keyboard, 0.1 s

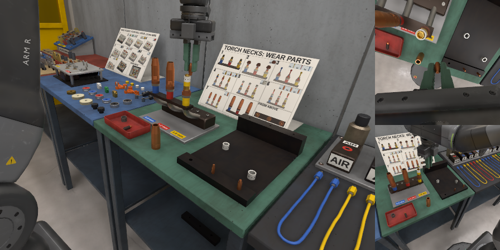R 16 141 652, 0 100 0, 94 -1 -33, 11. Base. Camera 390, 2 45 89, 100 -5 0

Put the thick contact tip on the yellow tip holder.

> a2 r9 w18 q3 x11
